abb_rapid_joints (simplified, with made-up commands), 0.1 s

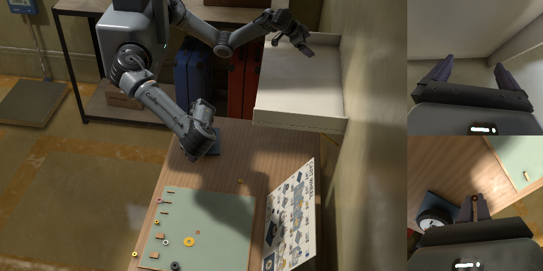R joints 67 33 -115 124 -68 -37 30, 234 -142 98, 0 0 -100, -52 -85 0, 14. L joints 46 12 -18 97 -27 -108 41, 662 243 462, 59 38 -71, -22 92 31, 94. Torso joints 618. Base. Camera 529 -1406 1459, -14 71 -69, 98 18 -2
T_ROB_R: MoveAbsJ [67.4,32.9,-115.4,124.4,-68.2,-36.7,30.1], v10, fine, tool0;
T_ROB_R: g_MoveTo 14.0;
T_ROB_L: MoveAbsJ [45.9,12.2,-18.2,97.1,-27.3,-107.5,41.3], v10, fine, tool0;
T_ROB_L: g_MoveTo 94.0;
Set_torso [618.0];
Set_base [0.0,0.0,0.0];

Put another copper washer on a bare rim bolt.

T_ROB_R: MoveAbsJ [67.6,21.6,-115.5,121.5,-71.5,-35.2,40.4], v500, fine, tool0;
T_ROB_R: g_MoveTo 7.9;
T_ROB_L: MoveAbsJ [45.8,12.2,-18.2,97.1,-27.4,-107.4,41.3], v10, fine, tool0;
Set_base [0.0,0.1,0.0];
